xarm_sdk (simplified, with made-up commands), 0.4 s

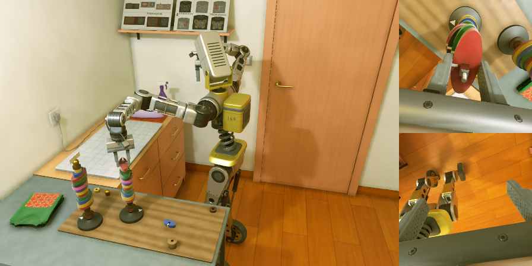R 273 -297 1256, 0 0 -100, 0 -100 0, 110. L 244 614 1148, 0 0 -100, 74 67 0, 36. Base. Camera -535 1504 1894, 37 -80 -47, -91 -41 -2
right.set_servo_cartesian([272.7, -297.3, 1255.8, -180.0, 0.0, -0.1])
right.set_gripper_position(850)
left.set_servo_cartesian([244.1, 613.7, 1148.3, -179.9, -0.2, 132.2])
left.set_gripper_position(274)
base.move(0.0, 0.0, 0.0)

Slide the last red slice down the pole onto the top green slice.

right.set_servo_cartesian([272.6, -297.4, 1255.8, -180.0, 0.0, -0.1])
left.set_servo_cartesian([244.2, 613.6, 1128.3, -179.9, -0.2, 132.2])
left.set_gripper_position(266)
